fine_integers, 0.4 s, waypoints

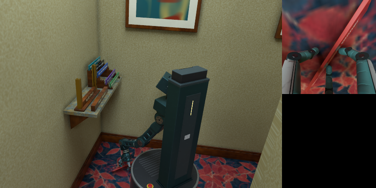R 402 124 18, 6 1 -100, 100 3 6, 63, tips 0 -40 153, 34 20 152, -35 20 153. Base. Camera -1030 933 1529, 76 -50 -42, -53 -85 5
40199,12409,1801,21598,22275,721,6329,0,-4030,15258,3386,1955,15167,-3501,2021,15279,0,0,0

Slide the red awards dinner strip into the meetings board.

39658,12259,1302,21641,22367,477,6333,0,-4046,15258,3318,1960,15263,-3349,1970,15262,-22,0,3
